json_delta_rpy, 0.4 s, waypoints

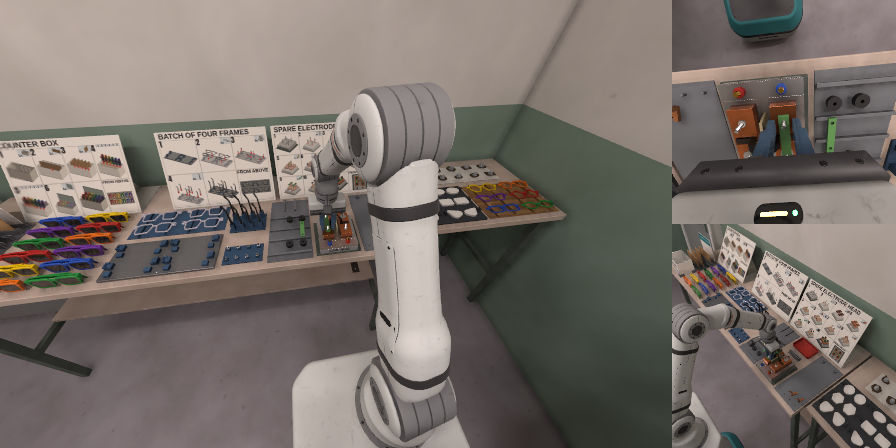R 543 73 74, 0 0 -100, 2 100 0, 23. Base. Camera 4 136 616, 70 -12 -70, -17 -99 0

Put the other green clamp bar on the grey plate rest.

{"arm": {"position": {"x": -0.1, "y": 0.3, "z": -1.6}, "rotation": {"roll": 0.0, "pitch": -0.1, "yaw": 0.0}, "grip": 0.09}}
